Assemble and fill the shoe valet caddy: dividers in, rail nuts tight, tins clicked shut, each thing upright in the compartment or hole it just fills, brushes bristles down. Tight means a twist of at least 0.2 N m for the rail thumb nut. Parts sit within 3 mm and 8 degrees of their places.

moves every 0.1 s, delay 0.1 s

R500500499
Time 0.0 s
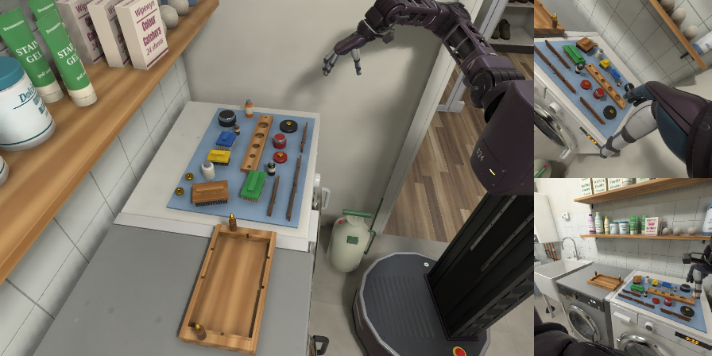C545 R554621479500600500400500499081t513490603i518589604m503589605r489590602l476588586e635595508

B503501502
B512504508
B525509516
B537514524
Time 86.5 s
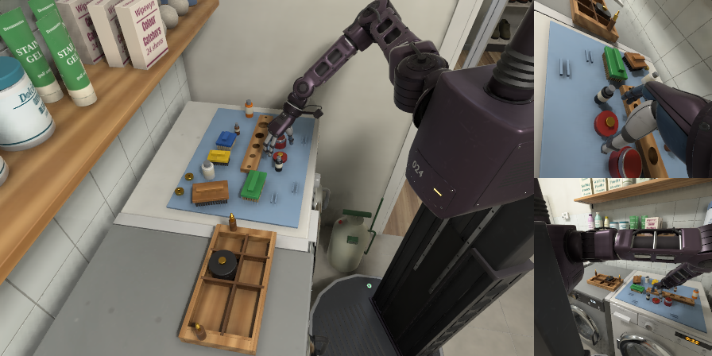C545 R507673452500600500419500442077t513495605i520583606m505584605r492534555l482533550e571583474

R500518500t500504500i500496500m500495500
R500512500t500505501i500498500m500498500
R500506498t500501500i500498500m500498500
Rt500507500i500497500m500497500
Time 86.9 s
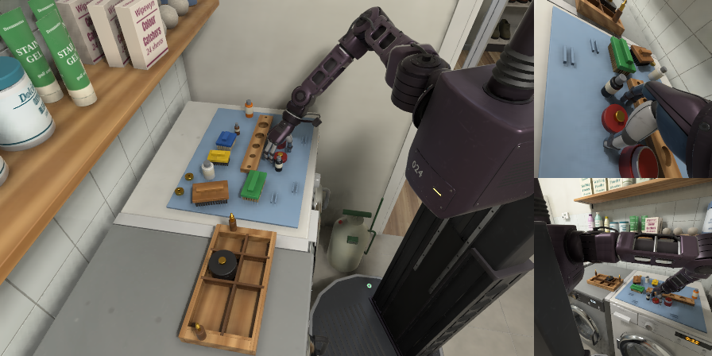C545 R507680452500600500419500441066t513500605i520578605m505579605r492534555l482533550e568588473

R500500499t500498500i500501500m501500500
Rt500498500i500501500m501500500
R500500499i500501500m500501500
hold
hold
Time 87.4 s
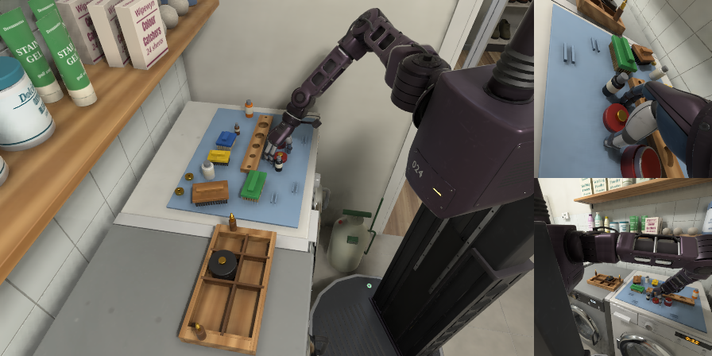C545 R507681452500600500419500441064t513501605i520578606m506578605r492534555l482533550e568588473

Rt500504500i500495500m500494500
Rt500510500i500489500m500488500
Ri500489500m500488500
Rt500509500i500489500
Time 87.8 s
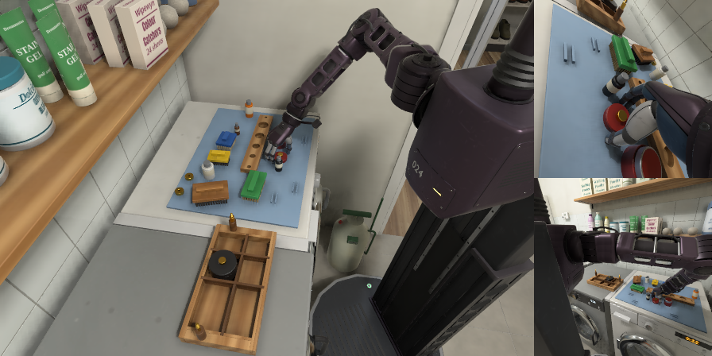C545 R507681452500600500419500441050t513507605i520570606m505570606r492534555l482533550e568588473

Rt500508500i500495500m500495500
Rt500501500i500499500m500498500
Rt500508499i499496499m500496499r500500499l500500499
Rt501515498i499493499m500493498r500500497l500500498
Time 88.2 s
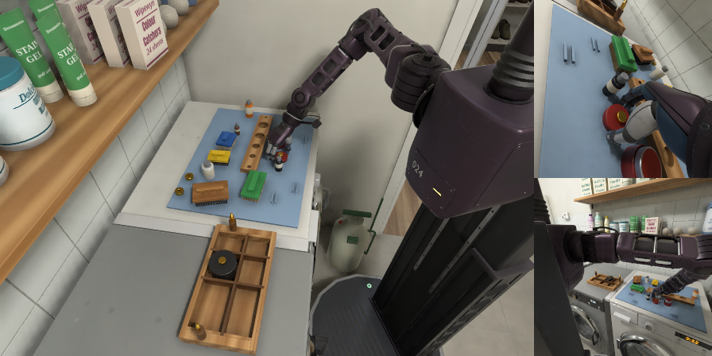C545 R507681452500600500419500441044t513510605i520566606m505565606r492534555l482533550e568588473

Rt501517497i499492498m500492497l501500498
Rt501519496i499489498m500489497l501500498
Rr500500498l501500498
Rt501519497r500500498l500500498
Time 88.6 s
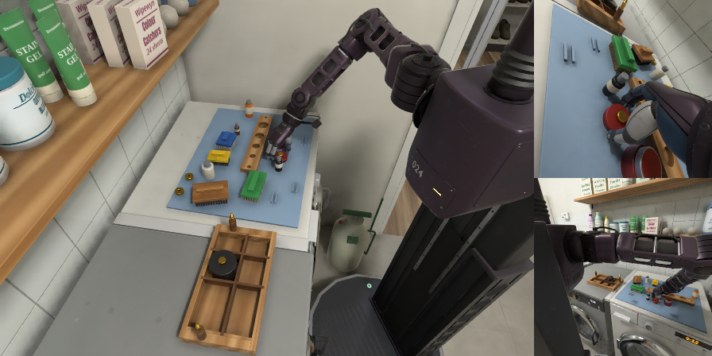C545 R507681452500600500419500441042t513511605i520565605m505564605r492534552l483533548e568588473

Rr500500498l500500498
hold
Rr499500498l500500498
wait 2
R500485500t502520497r500501499l500501499
R501472503500498500500
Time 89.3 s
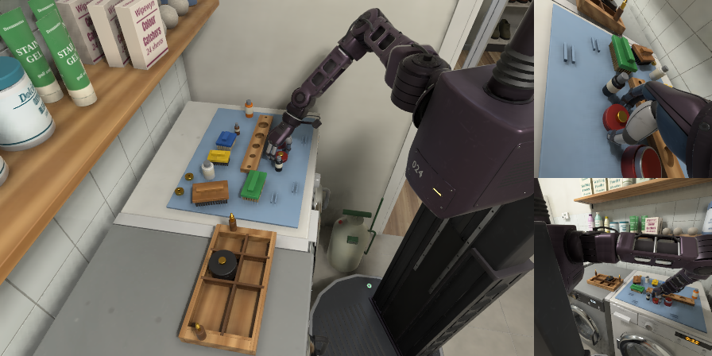C545 R507681452500600500419500441041t513510604i520564605m505564605r491534549l482533544e568588473

R501467514500493500500
R499469527501488499500
R497481536501486499500r500501499l500501499
R498494536500486499500
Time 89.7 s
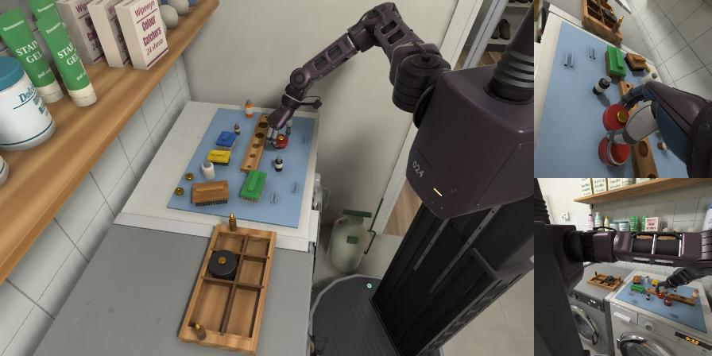C545 R507668460500600501427501432041t513510604i520564605m505564605r492535548l482534543e574585474

R498503525500489499500
R499506513501494499500
R500506505501497499500
R501504500
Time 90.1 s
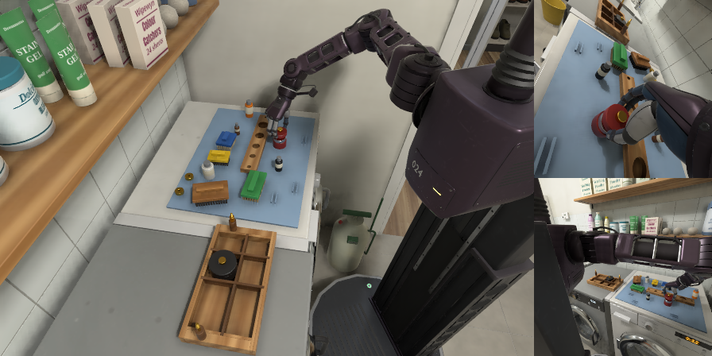C545 R507670470501600501436502423041t513510604i520564605m505564605r492535547l482535543e572588474

hold
R500501499
hold
hold
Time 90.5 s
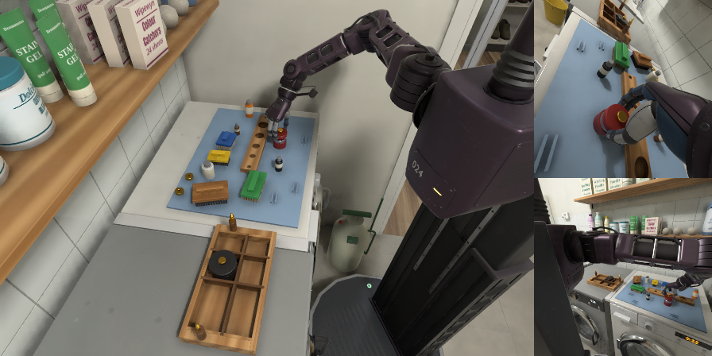C545 R507671470501600501437502423041t513510604i520564605m505564605r492535547l482535543e571589474

hold
R500503498t502529493i498485497m500486496r500501500
R500506498t503537488i498481495m499482494
R499508498t503538488
R499507499i498480495m500482494
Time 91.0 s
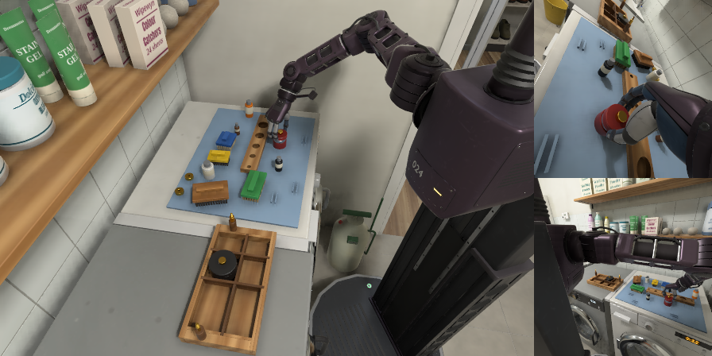C545 R507672470502600501437502423040t513511604i520564605m504563605r492536547l482535543e570589473

R500508499t502535490i498481496
R500511499500500499500t502532491i498484497m500486496
R500512499t501528494i498488498m500489498
R500511499t501523495i498490498m500491498
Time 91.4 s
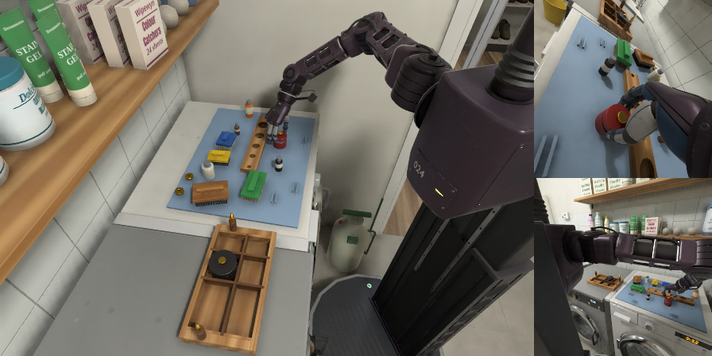C545 R507675470502600501437502423040t513510605i521563605m505563605r492536547l482535543e568590473

R500505499t500515498i499493499m501494499r499501498l500501499
Rt500511499i499495500m501496500
Rt500518498i499493499m501494499r500500499
Rt501526495i498489498m500490498r500499501l501500501
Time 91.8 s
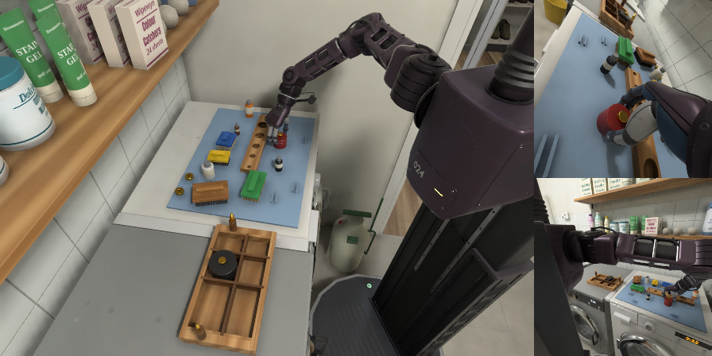C545 R507676470502600501437502423042t513509604i520564605m505563605r491537546l481536542e567591473

Rt502537490i498483496m499484495
Rt503538489i498482496
R500502499t502534490i498483496
R500497499t502531492i498485496m501487496
R500492498t501528494i498486497m501488497
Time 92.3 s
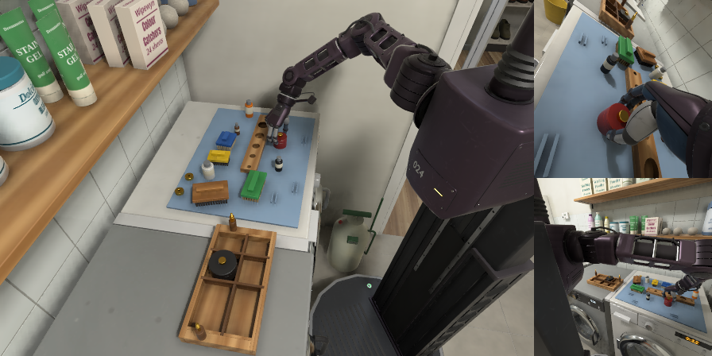C545 R507676470502600501437502423040t513510604i521563605m504562605r491536547l482536543e567591473

R500489498t501526495i498487498m500489497
R500489498t501523496i498489498m500490497
R500492498t501520497i498490498m500491498
R500495498t501517497i498491498m500492498
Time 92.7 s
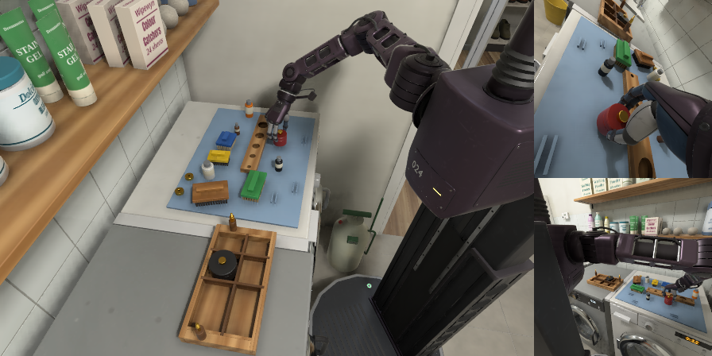C545 R507673470502600501437502423041t513510604i521564605m505563605r491536547l482536543e569590473

R500497499t501517498
Rt502521496i498490498m500491497
Rt502523496i499489498m500490497
hold
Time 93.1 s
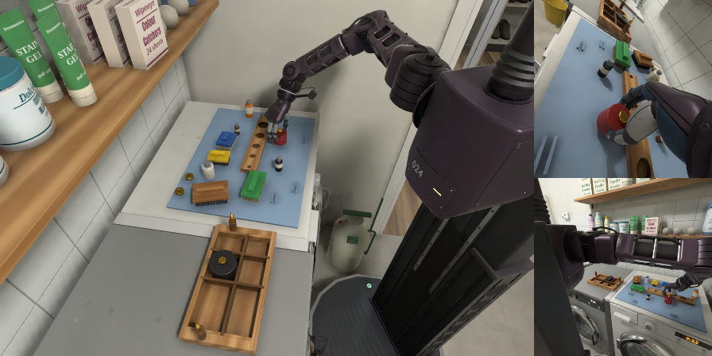C545 R507672470502600501437502423041t513510604i520564605m505563605r491536547l482536543e570589473

hold
R499482496
R498464492500499500500
R498457479500497500500
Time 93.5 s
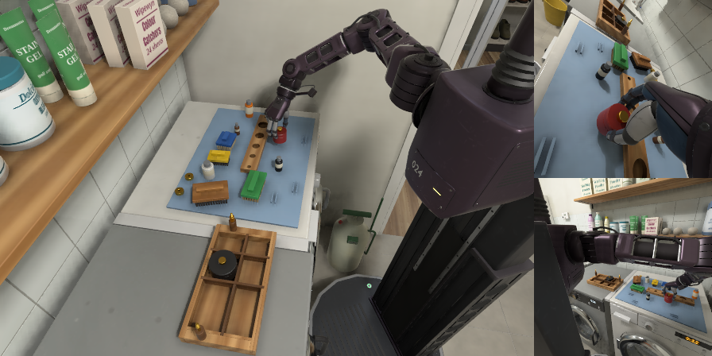C545 R506667469502600501437502423041t513510604i521564605m505563605r491536547l482536543e571588474

R496462465500495500500
R493477451500494500500
R490493445500493500500
R489502442500492500500
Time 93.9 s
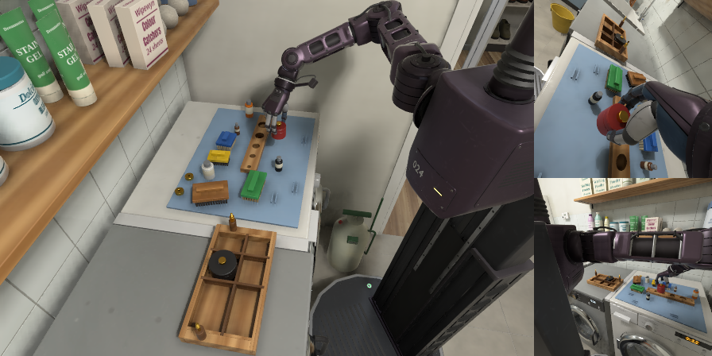C545 R504655454502600502442502418041t513510604i521564605m505563605r491536547l482536543e575583474

R489505443499492500500
R491506442499492501500
R493506442500492501500
R495505442500492500500
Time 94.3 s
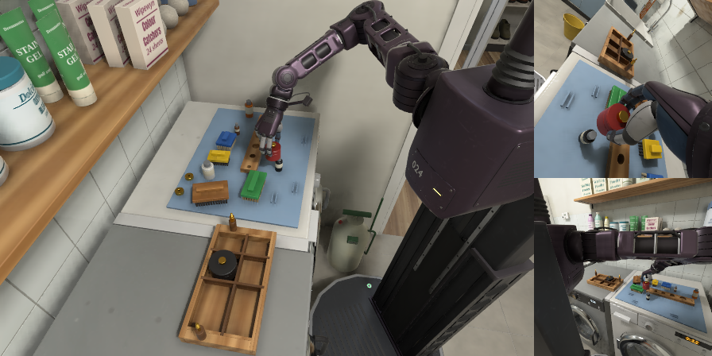C545 R500657431501600502452502412041t513510604i521564605m505563605r491536547l482536543e564583473

R494504442500492500500
R493504442500492500500
R491504441500492501500
R491504441499492501500e453510479
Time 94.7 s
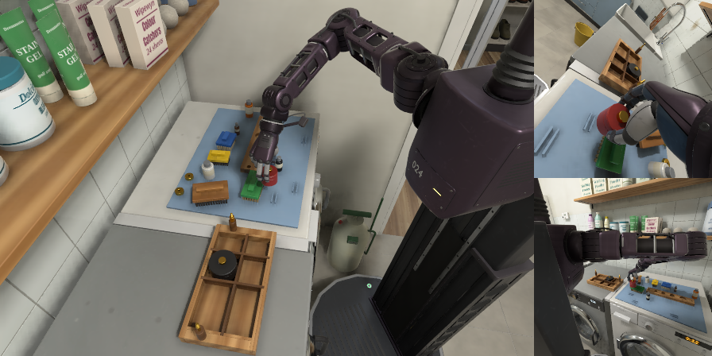C545 R497659407501600502463502407041t513510604i521564605m505563605r491536547l482536543e549586470

R491505441499492501500
R491506442500492501500
R492508442500492500500
R493507444500492500500
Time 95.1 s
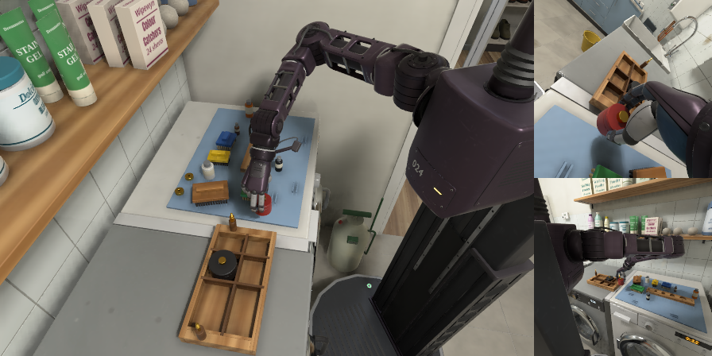C545 R492662383500600502474502403041t513510604i521564605m505563605r491536547l482536543e529591459

R494506448500493501500
R496507460500495501500
R498508474500497501500
R500507488
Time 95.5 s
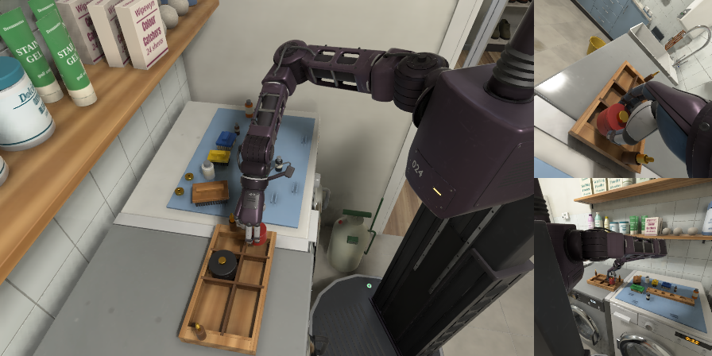C545 R490665364500600502483502402041t513510604i521564605m505563605r491536547l482536543e514596445

R501505495
R501503499
hold
R501500499500499500500
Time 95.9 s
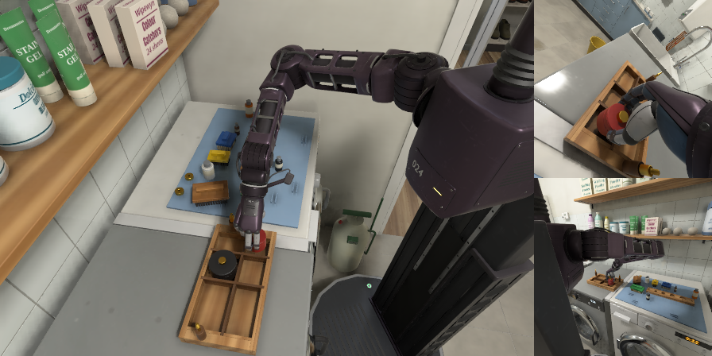C545 R489667362499600502483502401041t513510604i521564605m505563605r491536547l482536543e512598442

Rt502522496i497488498m501490497
hold
R501499500
hold
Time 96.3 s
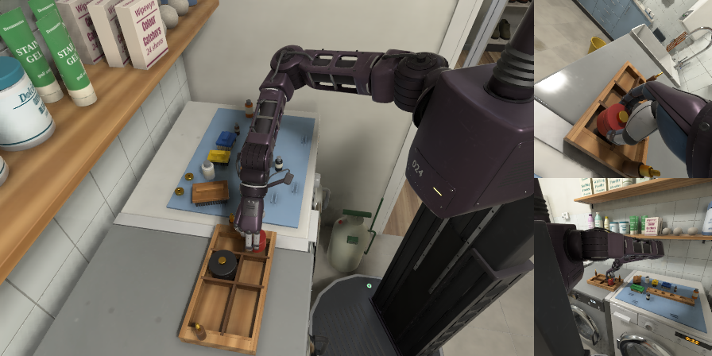C545 R489668362499600502484502401041t513510604i519564605m505563605r491536547l482536543e512598442

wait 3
R502499499
hold
R502500500
hold
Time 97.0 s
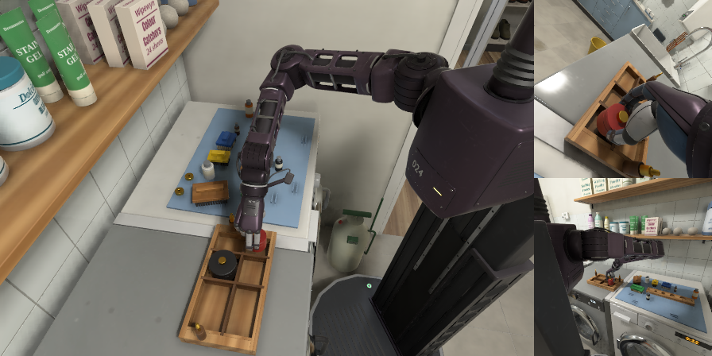C545 R490667362499600502484502401041t513510604i519564605m505563605r491536547l482536543e512598442

hold
R501499499
R501502499
R501507498
R501512498
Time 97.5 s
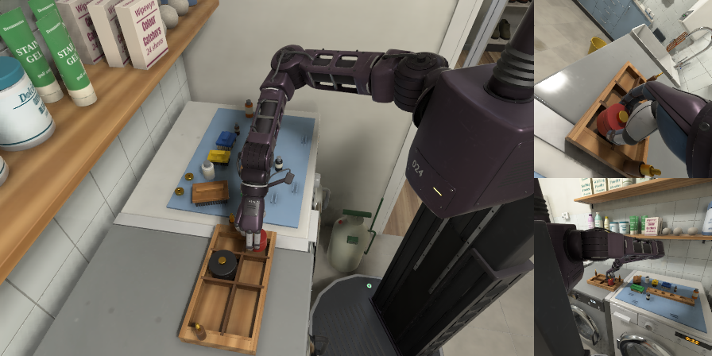C545 R490668362499600502484502401041t513510604i519564605m505563605r491536547l482536543e513599442

R502516499e499505497
R502515500499500500500e499504497
R501511500
R501506500
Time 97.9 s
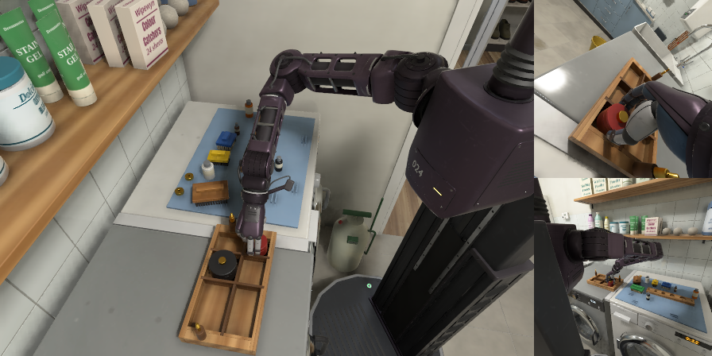C545 R490673362499600502484502401041t513510604i519564605m505563605r491536547l482536543e512601440

hold
Rt500522496i499489498
R501501499
hold
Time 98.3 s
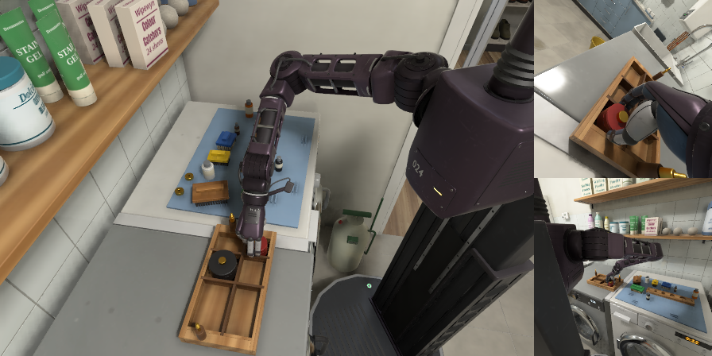C545 R490675362499600501484501401041t513510604i519564605m505563605r491536547l482536543e512601440

hold
Rt501511499i499494499m500495499
R501500499t501500500i499500500m500499500
R501499500t500498500i500502500m500502500
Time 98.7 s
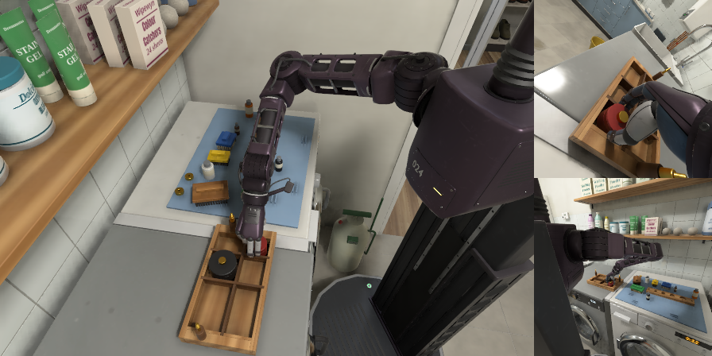C545 R490675362499600501484501401042t512509604i520564605m505563605r491536547l482536543e512601440

R501497500501500500500t500497500i500505500m500505500
R501485500t500492500i500512500m500513500r500500501l500499501
R499471501r500500503l501498504
R495461508500499500500t500497500i500506500r500499503l500499503
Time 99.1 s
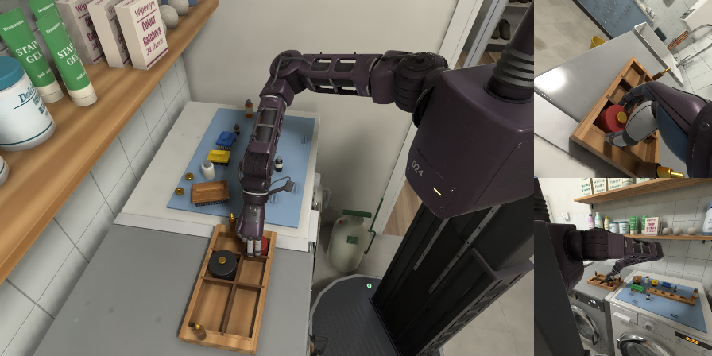C545 R490673363499600501484501401052t513505604i520570606m505569606r491536547l482535543e512600441

R489458517500497500500t500501500m500502500r500498505l501498503
R481465528500494499500t500502500r500499503l500499504
R474476537500492499500r500501503
R469488541499492500500r500500502
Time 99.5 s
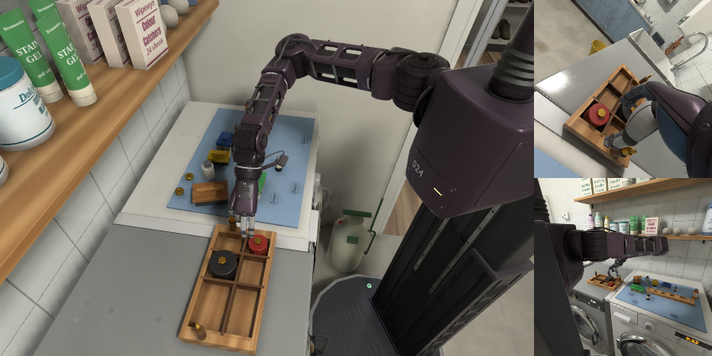C545 R487659368499600501487501401062t513502604i520576605m505576606r491534552l482533547e516592447

R467496543499491500500t500501500
R468501541500491500500
R467503540500491500500r500499501
R467503541500492500500e491504490
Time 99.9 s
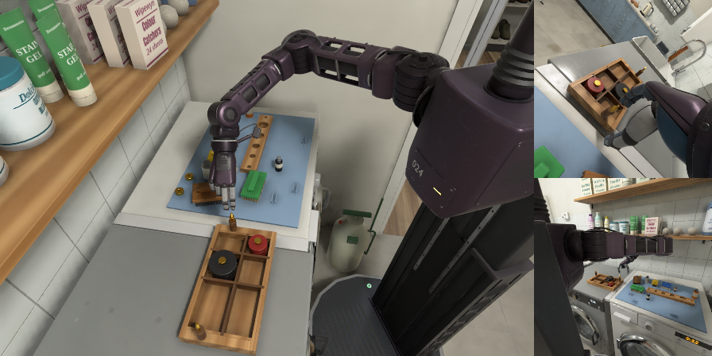C545 R472655387500600500500500400061t513503604i520576606m505576606r491534554l482533549e518592450

R468503540500492500500e488504486
R472511537501492500500l500500501e487508481
R479521530501494500500e486514478
R487524518501496501500
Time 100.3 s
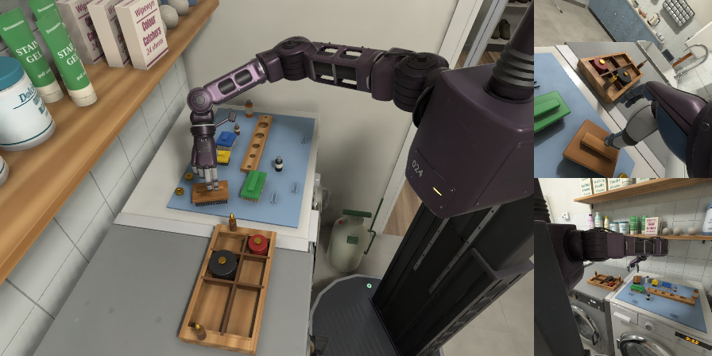C545 R459657404500600499512499401061t513503604i520576606m505576606r492534555l482533550e514595445

R495521508
R499513501
R500507500
R501503499
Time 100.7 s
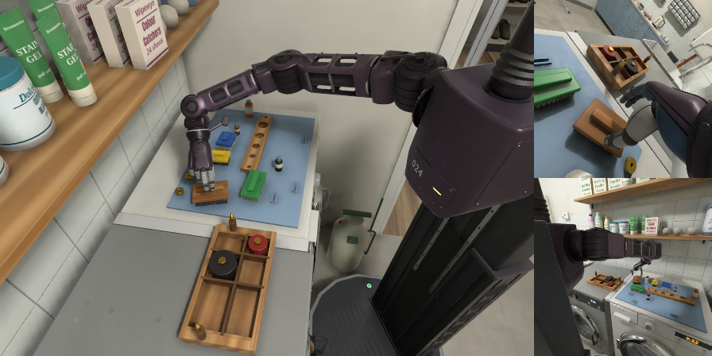C545 R455665409500600499515499401061t513503604i520576606m505576606r492534555l482533550e511600439

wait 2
R501499499
hold
R501499499
R501500499t500506500i500495500m500494500
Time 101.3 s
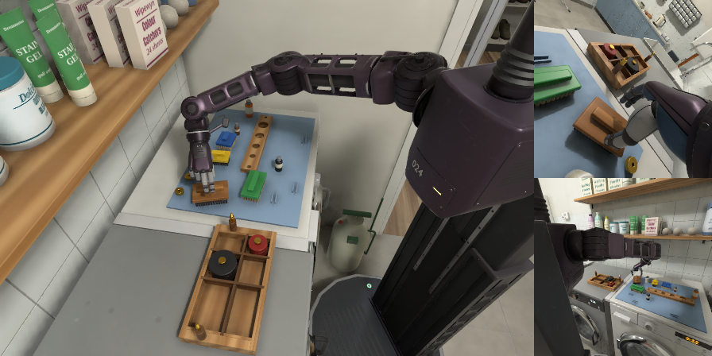C545 R455666409500600500515500401061t513503604i520576606m505576606r492534555l482533550e511600438

R500504500t500512500i500489500m500488500
R500508500t500512500i500489500m500488500
R500511500t500501500i501500500m500499499
R500513500t500506500i500498500m500497499l501500499
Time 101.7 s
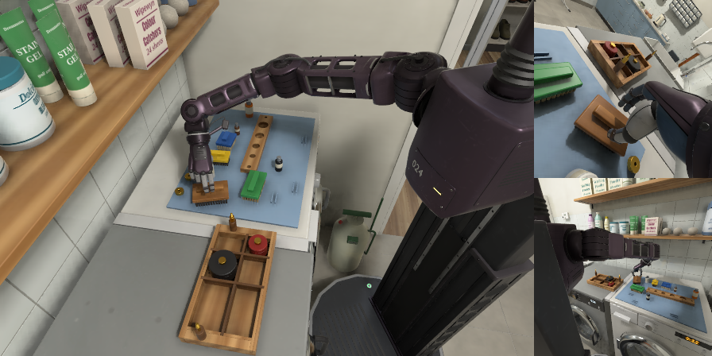C545 R455669409500600500515500401039t513514605i520565606m505565606r492534555l482533550e510602437

R500511500t500503500i500496500m500497500l501500500
R501506500m500495500
R501502499t500504500m500498500
Rt500512498i500494499m500495499r500500498l500500498
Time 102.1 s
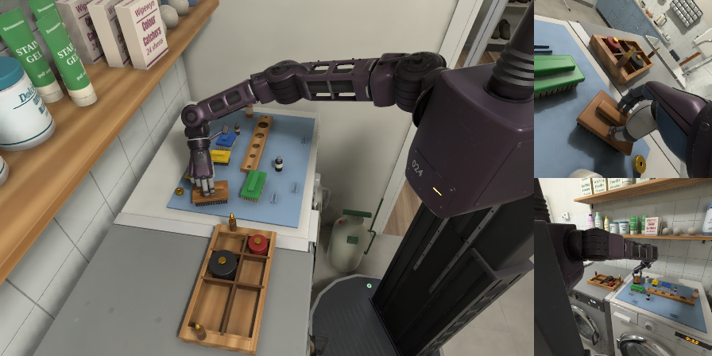C545 R454673410500600500515500401034t513516605i520563606m505562605r492534555l482533550e509604435

Rt499500500i500499500m500499500r500500501l499500500
Rt500497500m500501500r500500501l500500501
Rl500500501
Ri500501500m500501500
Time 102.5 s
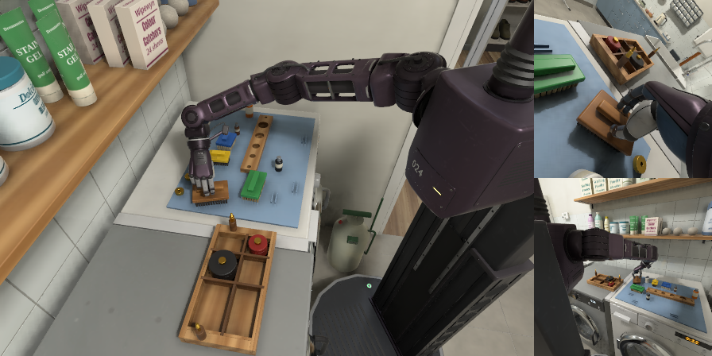C545 R454673410500600500515500401030t513519604i520561606m505561605r492533556l482533550e509605434

Rt500505500i500494500m500495500
Rt500505500m500495500
Rt500505500i500494500m500495500
Rt500504500i500494500m500495500
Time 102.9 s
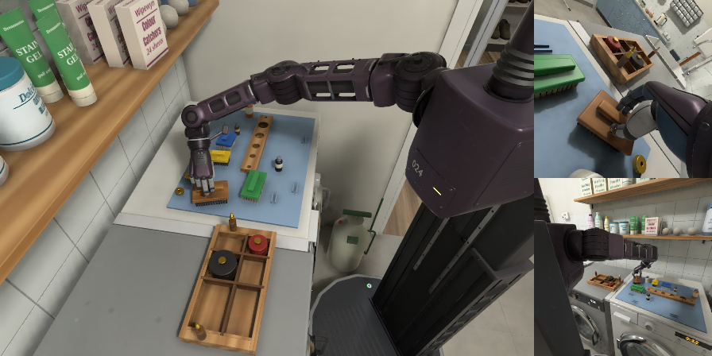C545 R454673410500600500515500401023t513522604i520556606m505558605r492534556l482533550e509605434

Rt500504500i500494500m500495500
Ri500497499m500495500
Rt500499500i500500499m500495500
Rt500501500i500497499m500499500
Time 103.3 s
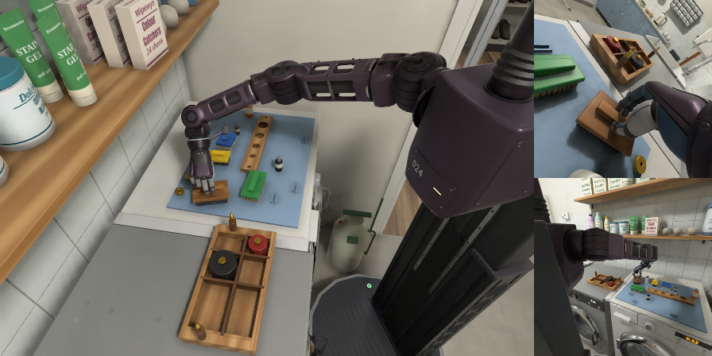C545 R454673409500600500515500401016t513524605i520552606m505552605r492534556l482533550e509605434

Rt500510497i499493498m500497498r500500499l500500499
Rt501518494i498490497m500494496r500500497l501500498
Rt502522492i498489497m500492496
Ri498489496l501500498
Rr500500498l501500498
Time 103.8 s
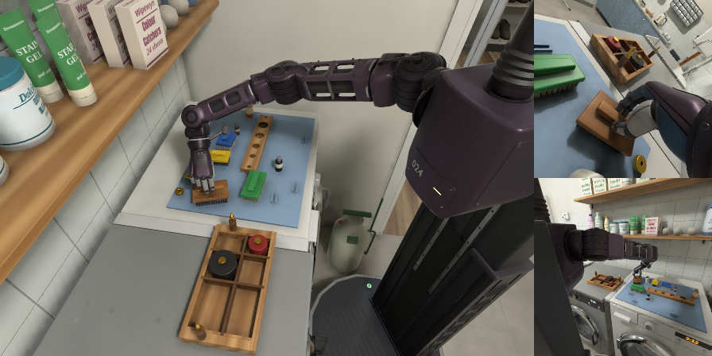C545 R454673410500600500515500401013t513525604i520551605m506551605r492534553l482533549e509605434

Rr500500498
Rr500500498l500500498
hold
Rt503520493r500500498l500500498
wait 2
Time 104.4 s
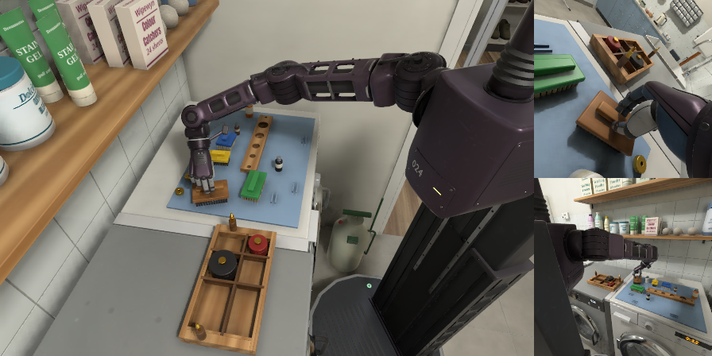C545 R454673410500600500515500401013t512526604i520551605m506551605r492533550l482533545e509605434

R502487498500502500500r500501498l500501499
R502476495500504500500
R500473486500509500500
R498477476500514500500
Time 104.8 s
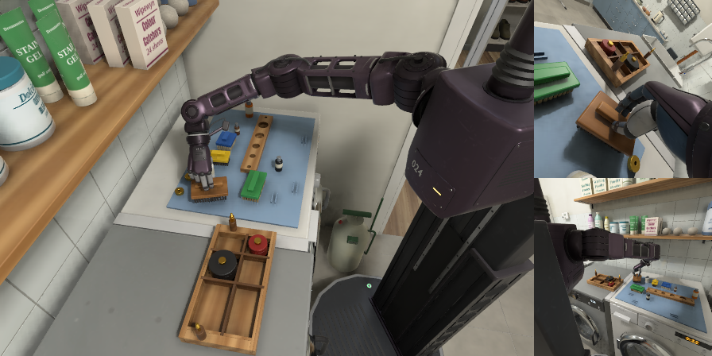C545 R454668409500600500513500401013t512526604i520551605m506551605r492534548l482534544e511602438

R496484469500518500500e502487508
R496490467500520500500m499492497r500501499l500501499
R496493466500521500500
R497494467499520500500
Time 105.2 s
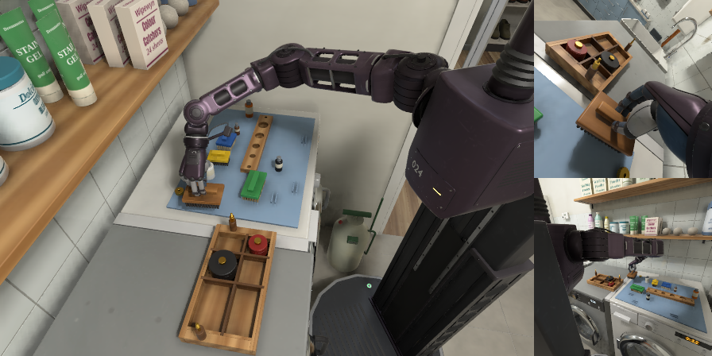C545 R452661396500600500485500401013t512526604i520551605m506551605r492535548l482534543e512597441

R498495467499520500500
R500496468500520500500i499489496r499501500
R501497468500520501500
R501497469500521501500e491483489
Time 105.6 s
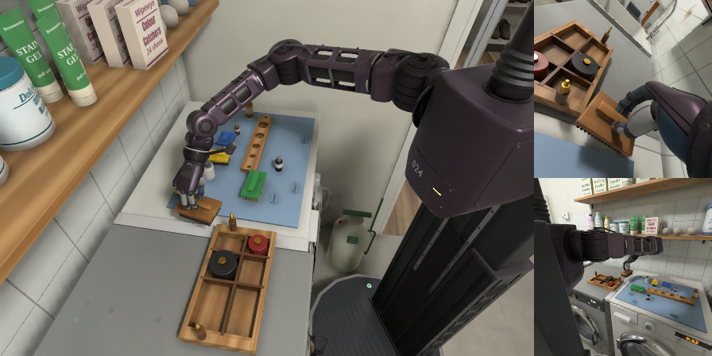C545 R451660383500600500458501409013t513526604i520550605m506551605r491535547l482535543e510594440

R501495469500521500500
R502494468500521500500
R505495468500520500500
R506493468499520500500
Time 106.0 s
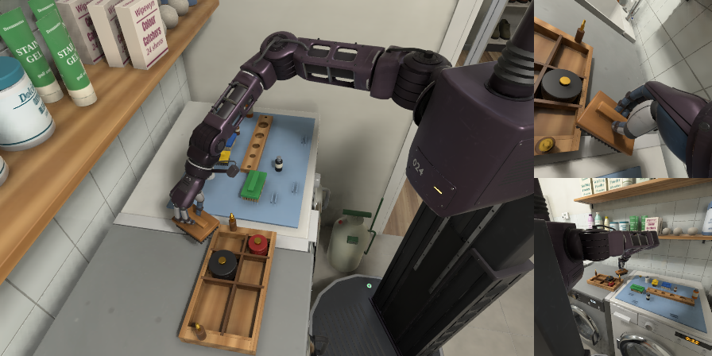C545 R451659372500600501436501423013t513526604i521550605m506551605r491536547l482535543e506587434

R505493468499521500500
R505493468500521501500
R506495468500521501500t504520493i497489496e490504475
R508496468500521500500
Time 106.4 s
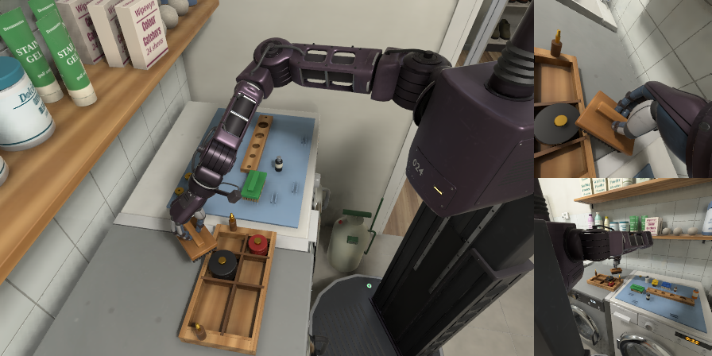C545 R454657357500600500415500447013t513526604i521550605m506551605r491536547l482535543e502587426

R511495469500521500500
R513494470500520500500
R514495469500520500500
R515496469500520500500e494502463
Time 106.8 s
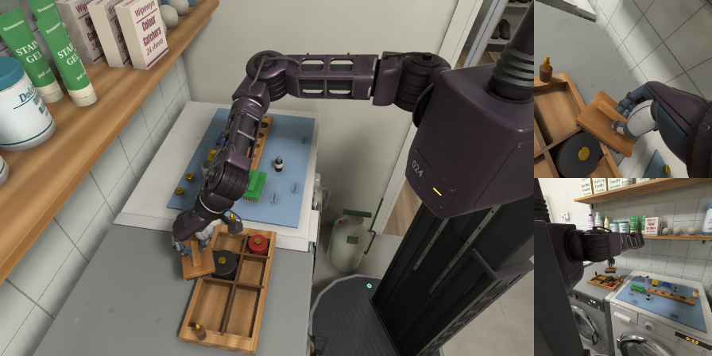C545 R458655344500600500403500474013t514526604i520551605m506551605r491536547l482535543e498589414

R515497469500520500500e495495458
R515498469500520500500e497488454
R514505470500520500500e500488450
R511512473501518501500e503494451
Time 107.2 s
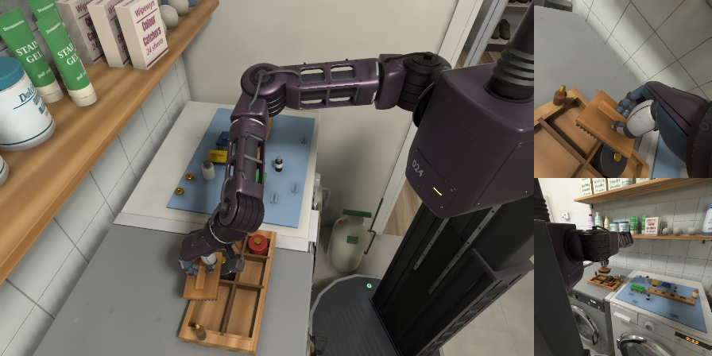C545 R463654332500600500400500503013t514526604i520551605m506551605r491536547l482535543e496588397

R508518480501513500500e505501461
R505519489500507500500e505502476
R503513497e502501488
R502509500
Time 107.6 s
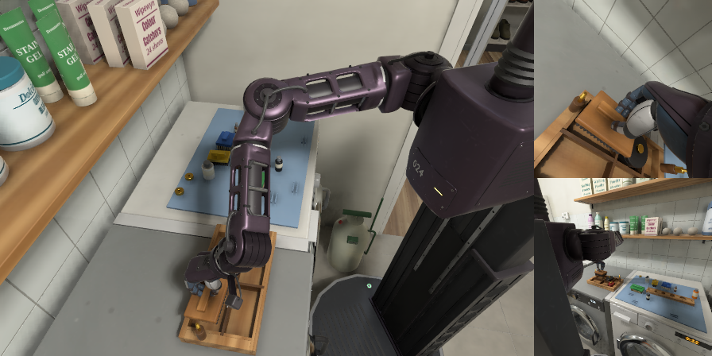C545 R466662324500600500402500519013t514526604i520551605m505551605r491536547l482535543e497587381

R501503501
hold
hold
R502500499
hold
